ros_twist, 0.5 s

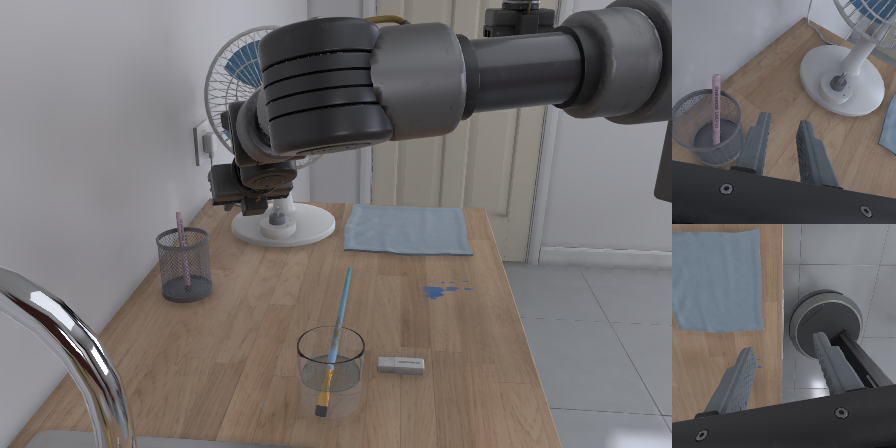R 509 -52 307, 0 0 -100, -52 -85 0, 56. L 636 451 154, 77 -24 -59, -32 -95 -2, 26. Camera -188 933 507, 71 -59 -38, -63 -77 0

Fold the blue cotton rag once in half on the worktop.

right_twist: {linear: {x: 0.054, y: -0.013, z: -0.096}, angular: {x: 0.00, y: 0.02, z: -0.71}}
right_gripper: {position: 0.027}
left_twist: {linear: {x: -0.085, y: -0.168, z: 0.003}, angular: {x: 0.23, y: 0.63, z: -0.11}}
left_gripper: {position: 0.026}
